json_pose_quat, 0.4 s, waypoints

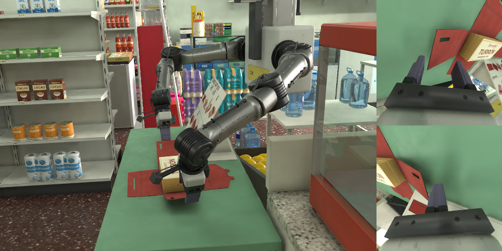R 531 46 919, 3 44 -90, -3 -90 -44, 0. L 578 565 943, -3 -45 -89, -2 -89 45, 60. Base. Camera 816 1453 1412, -25 -92 -29, -96 27 -4
{"right": {"position": [0.531, 0.046, 0.919], "rotation": [0.227, -0.974, 0.020, -0.013], "gripper": 0.000}, "left": {"position": [0.578, 0.565, 0.943], "rotation": [0.233, 0.972, -0.013, -0.012], "gripper": 0.060}, "base": [0.000, 0.000, 0.000]}

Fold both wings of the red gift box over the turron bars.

{"right": {"position": [0.533, 0.070, 0.884], "rotation": [0.243, -0.968, 0.063, -0.016]}, "left": {"position": [0.575, 0.547, 0.903], "rotation": [0.242, 0.968, -0.061, -0.014]}}
